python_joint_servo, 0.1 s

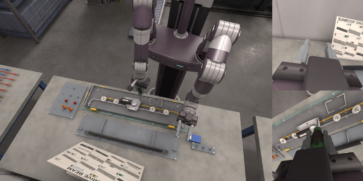R joints -19 14 34 114 0 18 -158, 341 -92 215, 0 0 -100, 4 100 0, 31. L joints 3 37 66 89 0 -97 0, 506 214 219, 100 6 -7, 6 -100 0, 45. Torso joints 886. Base. Camera 768 104 1015, -44 -24 -87, -43 90 -2
right.servo_j([-0.333, 0.241, 0.601, 1.986, -0.003, 0.313, -2.765])
right.gripper.move(0.031)
left.servo_j([0.056, 0.646, 1.152, 1.545, 0.001, -1.700, -0.001])
left.gripper.move(0.045)
torso.move(0.886)
base.move(0.000, 0.000, 0.000)

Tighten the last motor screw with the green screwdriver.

right.servo_j([-0.333, 0.249, 0.605, 1.982, -0.003, 0.307, -2.686])
right.gripper.move(0.000)
